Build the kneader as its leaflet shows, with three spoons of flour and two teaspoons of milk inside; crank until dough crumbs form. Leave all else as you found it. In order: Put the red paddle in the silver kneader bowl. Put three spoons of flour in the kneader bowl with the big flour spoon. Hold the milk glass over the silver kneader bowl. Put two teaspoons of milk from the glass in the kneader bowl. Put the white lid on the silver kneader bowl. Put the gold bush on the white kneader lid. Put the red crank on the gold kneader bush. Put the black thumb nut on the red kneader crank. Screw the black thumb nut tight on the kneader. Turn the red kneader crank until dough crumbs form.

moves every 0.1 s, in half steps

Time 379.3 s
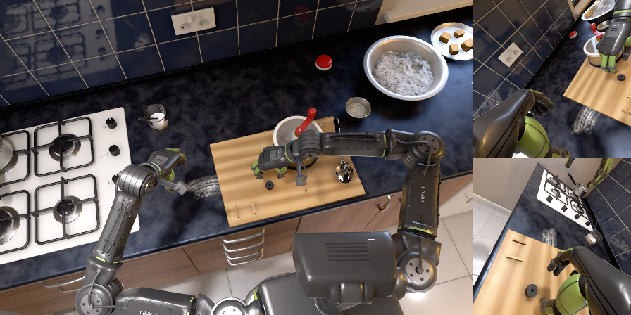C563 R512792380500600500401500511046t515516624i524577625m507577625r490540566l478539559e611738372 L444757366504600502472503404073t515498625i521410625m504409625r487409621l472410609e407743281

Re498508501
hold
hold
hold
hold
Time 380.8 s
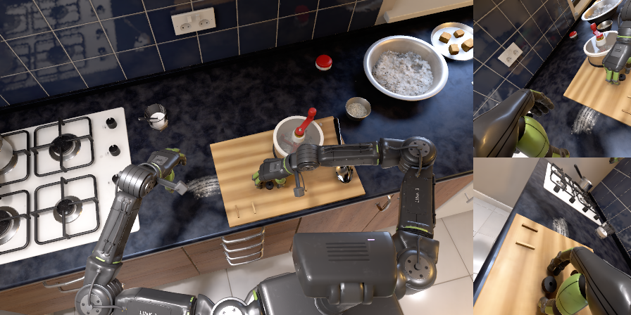C563 R512809380500600499401500511046t515516624i524577625m507577625r490540566l478539559e611747373 L443757366504600502472503404073t515498625i521410625m504409625r487409621l472410609e407743281

L503498498
hold
Rt500505500i500496500m500495500
hold
Rt500505500i500496500m500495500
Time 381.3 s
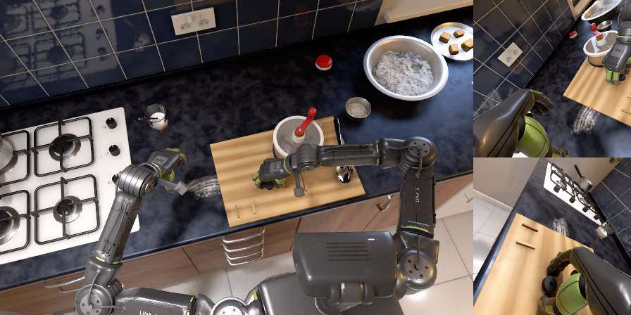C563 R513810380500600500401500511039t515520624i524574625m507573625r490540566l478539559e611747373 L444757366504600502472503404073t515498625i521410625m504409625r487409621l472410609e407743280

Rt500504500i500496500m500495500
Rt500504500i500496500m500495500
Rt500504500i500496500m500495500
Rt500504500i500496500m500495500
Rt500505500i500496500m500495500
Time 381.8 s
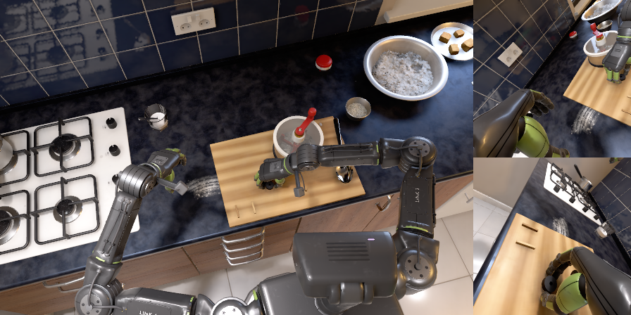C563 R513810380500600500401500511027t515525625i524568625m507566625r490540566l478539559e611747373 L444757366504600502472503404073t515498625i521410625m504409625r487409621l472410609e407743280

Rt500505500i500496500m500495500
Rt500500499i500496500m499500500
Rt500499499i500496500m500500499
Ri500495500
Rt500507499i500499500m500496499r500500499
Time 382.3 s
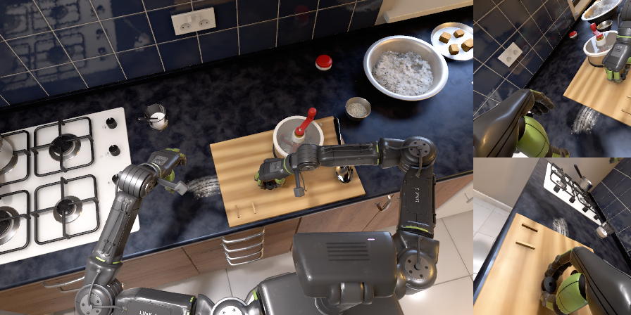C563 R513809380500600500401500511024t515525624i524563626m506564625r490540566l478539559e611747373 L444757366504600502472503404073t515498625i521410625m504409625r487409621l472410609e407743281

Rt501513498i499499499m500494499r500500497l501500498
Rt501510498i499500499m500496499
R502496499t501509498i499497499m500495498r500500497l501500497
R502484499t501510498i499495499m500494498r500500497
R502466499t500510498r500500497l501500498
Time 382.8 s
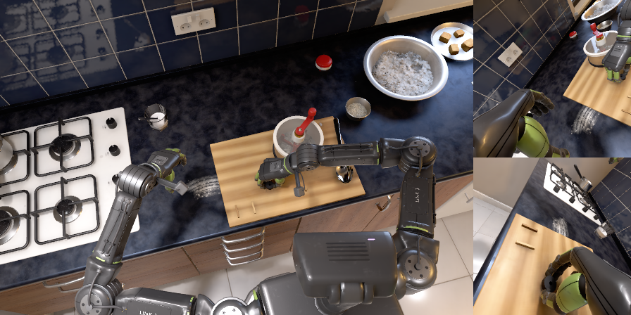C563 R512808380500600500401500511021t516528624i523564625m507564625r490540562l479539556e611746373 L444757366504600502472503404073t515498625i521410625m504409625r487409621l472410609e407743281

R502442499r500500497l500500498
R502422499t500511497r500500497l500500498
R503406500m499494497l500501498e502452496
R504396502r500501498l500501498e501448494
R504392502500498500500t500511497i500495498m499493497l500501498e503452493
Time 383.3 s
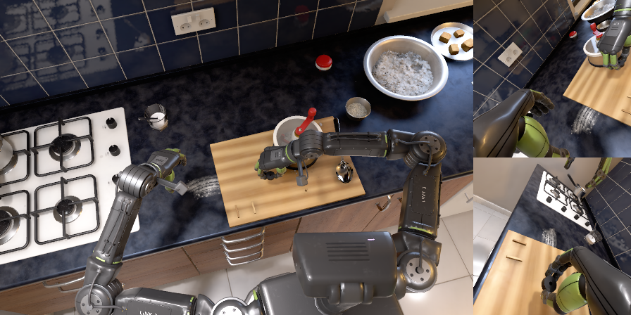C563 R512787380500600500401500511021t515528624i523564625m506564625r490540558l479540553e612736372 L444757366504600502472503404073t515498625i521410625m504409625r487409621l472410609e407743281

R509396506500496500500e500458493
R518414522500492500500t500512497r500501499l500501499
R531438539500484500500l500501499
R544466562500474500500t500513497i499495499r500501499
R553490578500468500500r499501499
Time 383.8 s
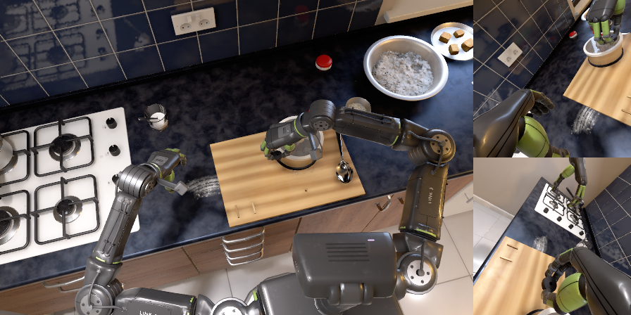C563 R519767389500600500400500498020t515528624i524563625m506563625r490541557l478542551e614731370 L444757366504600502472503404073t515498625i521410625m504409625r487409621l472410609e407743281

R557502582498464501500t500514496i499494498m500492497r499501499
R558502584500462500500i499494498r500502499
R559502586502462499500e463508510
R555502581502466499500e451500511 Le500494500
R538506554502476499500e460502506
